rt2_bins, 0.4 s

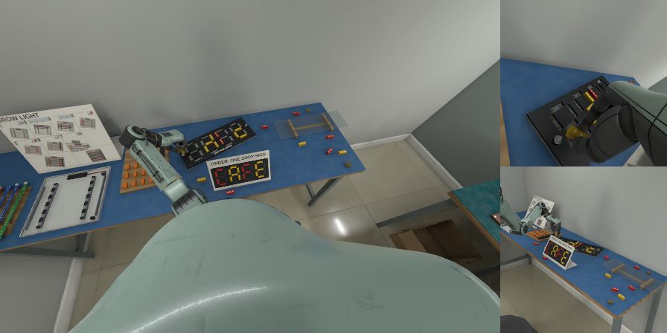R 697 198 101, 2 -4 -100, 61 -79 4, 1, tips 20 42 149, 21 70 151, 8 53 81, -13 50 71. Base. Camera 96 -18 799, 50 -14 -86, -26 -96 0

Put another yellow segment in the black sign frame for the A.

0 165 82 124 127 127 74 255 128 128 128 128 128 128 128 128 128 128 128 128 128 128 128
